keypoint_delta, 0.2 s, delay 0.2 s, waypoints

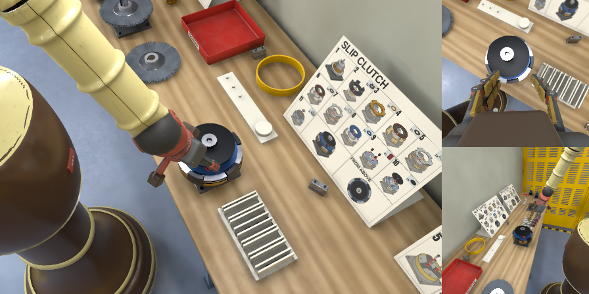R -56 776 463, 19 91 35, 85 2 -53, 77. Base. Camera 962, 0 84 54, 100 0 0

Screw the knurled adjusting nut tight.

R487520452495482526517478546 B500500500
